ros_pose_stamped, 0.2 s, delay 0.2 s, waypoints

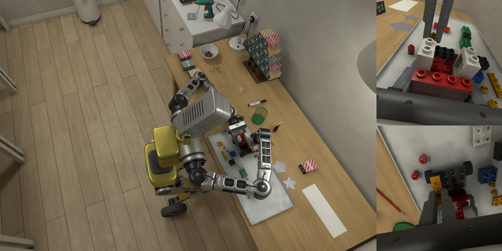R 433 -60 78, -1 15 -99, -99 -15 -1, 9. L 401 -10 41, 14 -94 -31, -99 -15 0, 65. Base. Camera -115 -569 1454, 14 46 -88, 97 -24 2
right_pose: {position: {x: 0.4326, y: -0.0596, z: 0.0783}, orientation: {x: -0.758, y: 0.649, z: 0.052, w: 0.051}}
right_gripper: {position: 0.0087}
left_pose: {position: {x: 0.4015, y: -0.0097, z: 0.0406}, orientation: {x: 0.614, y: -0.527, z: 0.446, w: 0.382}}
left_gripper: {position: 0.0651}
base: {forward: 0.0000, left: 0.0000, turn_left: 0.000}

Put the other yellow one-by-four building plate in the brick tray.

right_pose: {position: {x: 0.4290, y: -0.1229, z: 0.0916}, orientation: {x: -0.758, y: 0.648, z: 0.049, w: 0.046}}
right_gripper: {position: 0.0000}
left_pose: {position: {x: 0.4010, y: -0.0098, z: 0.0407}, orientation: {x: 0.617, y: -0.525, z: 0.446, w: 0.381}}
left_gripper: {position: 0.1035}
base: {forward: -0.0003, left: 0.0001, turn_left: 0.000}
